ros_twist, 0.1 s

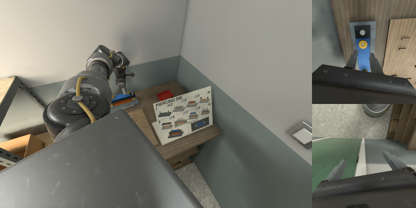R 512 -341 438, 0 0 -100, 0 100 0, 110. L 360 793 144, 0 0 -100, -51 -86 0, 35. Base. Head 52 48. Camera 99 63 802, 42 53 -74, 78 -62 0

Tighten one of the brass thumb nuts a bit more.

right_twist: {linear: {x: 0.000, y: 0.000, z: 0.000}, angular: {x: 0.00, y: 0.00, z: 0.00}}
right_gripper: {position: 0.110}
left_twist: {linear: {x: -0.044, y: 0.014, z: 0.000}, angular: {x: 0.00, y: 0.00, z: 0.70}}
left_gripper: {position: 0.035}
cmd_vel: {linear: {x: 0.000, y: 0.000}, angular: {z: 0.00}}
head: {pan: 0.00, tilt: 0.00}
